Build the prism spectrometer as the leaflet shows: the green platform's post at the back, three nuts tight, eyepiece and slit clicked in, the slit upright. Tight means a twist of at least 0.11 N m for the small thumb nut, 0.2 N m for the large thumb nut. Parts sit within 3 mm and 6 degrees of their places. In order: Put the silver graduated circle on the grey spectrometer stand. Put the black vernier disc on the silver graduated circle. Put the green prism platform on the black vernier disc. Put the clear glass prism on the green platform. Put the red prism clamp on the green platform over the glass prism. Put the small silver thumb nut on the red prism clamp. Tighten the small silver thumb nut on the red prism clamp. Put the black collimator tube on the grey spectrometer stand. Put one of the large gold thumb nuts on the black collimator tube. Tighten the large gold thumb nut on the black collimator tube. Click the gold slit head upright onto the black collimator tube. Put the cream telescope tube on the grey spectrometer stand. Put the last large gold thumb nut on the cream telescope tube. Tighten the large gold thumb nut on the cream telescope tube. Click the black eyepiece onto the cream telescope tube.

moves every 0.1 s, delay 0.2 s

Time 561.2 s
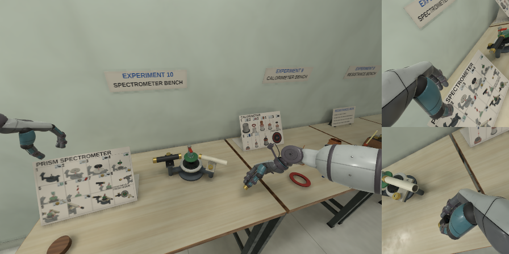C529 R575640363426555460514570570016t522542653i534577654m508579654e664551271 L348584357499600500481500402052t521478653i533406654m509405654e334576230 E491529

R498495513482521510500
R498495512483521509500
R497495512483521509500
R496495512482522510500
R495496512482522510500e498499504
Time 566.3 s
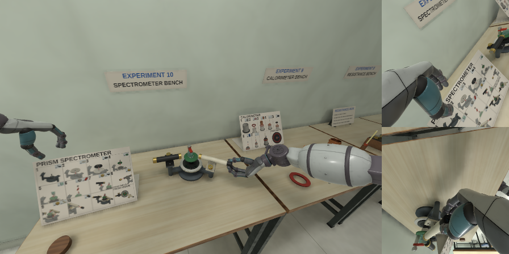C529 R556632387407503536494597475015t522541653i534576654m509578654e658553283 L348584357500600500481500402052t521478653i533406654m509405654e334576230 E491529

R500500500
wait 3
Rt501520493i498490497m499489496
Rt500504499i500498499m500498499
Rt500499500i500501500m500501500
hold
Rt500499500i500501500
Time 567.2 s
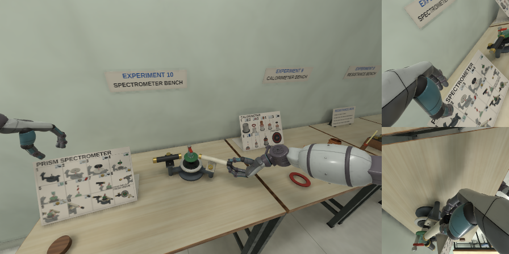C529 R556632387407503536494597475019t522539653i535578654m509580654e658553282 L348584357500600500481500402052t521478653i533406654m509405654e334576230 E491529

Rm500501500
Rt500497500i500504500m500504500
Rt500490500i499509500m500508500
Rt500487500i499512500m500511500
Rt500488500i499511500m500510500
Ri500506500m500505500
Rm500501500
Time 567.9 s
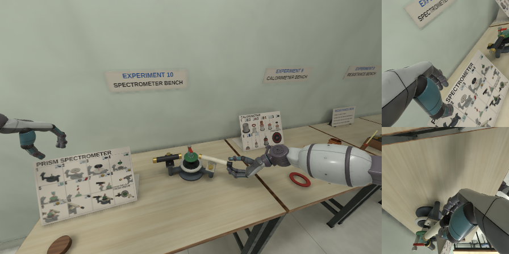C529 R556632387407503536494597475044t522527653i534590654m509592654e659553282 L348584357500600500481500402052t521478653i533406654m509405654e334576230 E491529

Rm500499500
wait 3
R502500499
R506500498
R512499495
R518499493t500498500i500502500m500502500
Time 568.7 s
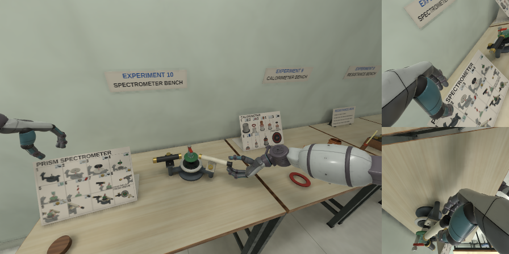C529 R557632386407503536494597475048t522524653i534592654m509592654e659553282 L348584357500600500481500402052t521478653i533406654m509405654e334576230 E491529

R523500491t500494500i500505500m500505500
R526500490t500491500i500508500m500509500
R527499490t500489500i500510500m500511500
R526499491t500489500i500511500m500511500
R519500493t500489500i500511500m500511500
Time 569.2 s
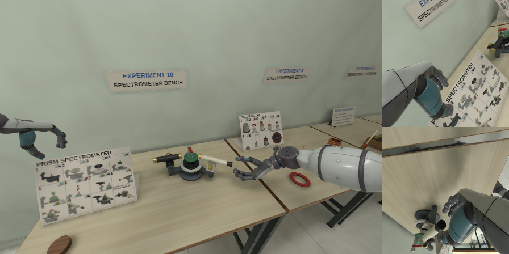C529 R568632382407503536494597475061t521517653i534599654m509599654e663553273 L348584357500600500481500402052t521478653i533406654m509405654e334576230 E491529

R512501495t500489500i499511500m500511500
R506500498t500488500i499511500m500511500
Rt500490500i500510500m500510500
Rm500506500
hold
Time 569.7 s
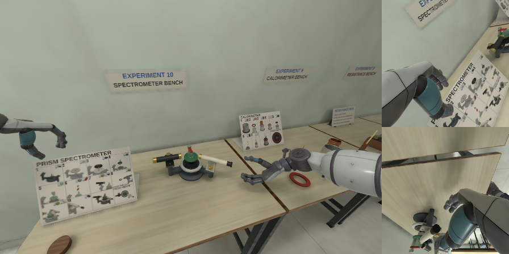C529 R576631379407503536494597475097t521499653i533616654m509617654e665552269 L348584357500600500481500402052t521478653i533406654m509405654e334576230 E491529

hold
hold
hold
hold
hold
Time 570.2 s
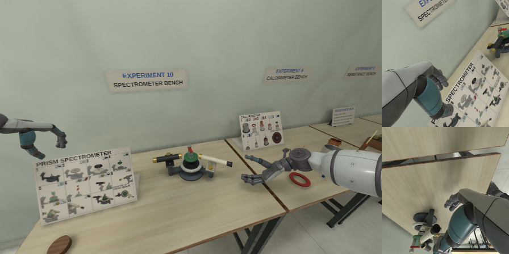C529 R576631379407503536494597475105t521495653i534621654m509621654e665552269 L348584357500600500481500402052t521478653i533406654m509405654e334576230 E491529

hold
hold
hold
hold
hold
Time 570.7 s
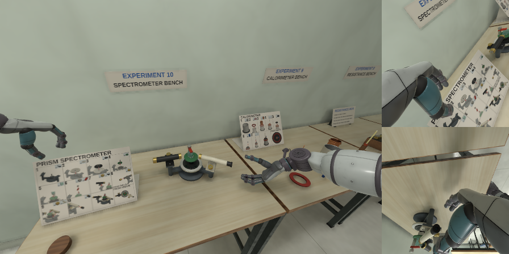C529 R576631379407503536494597475105t521495653i534621654m509621654e665552269 L348584357500600500481500402052t521478653i533406654m509405654e334576230 E491529

done
